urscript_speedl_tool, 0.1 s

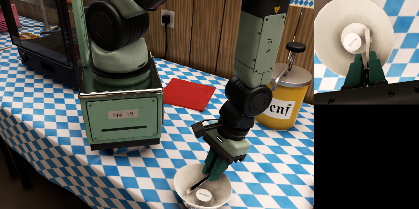R 136 507 461, -24 97 -9, -49 -5 87, 15. Camera 573, 0 55 83, 100 0 0

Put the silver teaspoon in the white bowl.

speedl(in_tool([0.016, 0.005, -0.129, 0.00, 0.00, 0.00]), a=5)
rq_move(215)
